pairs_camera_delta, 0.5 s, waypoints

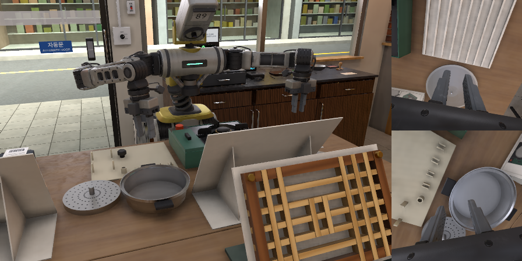R -165 11 1062, 11 95 30, 83 8 -55, 40. L 414 -87 1292, 1 93 37, 95 -12 28, 24. Base. Camera 564, -1 -93 -36

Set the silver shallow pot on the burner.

R: position x=-57 y=+42 z=-29 rotation rx=-1.6 ry=-4.9 rz=-3.4
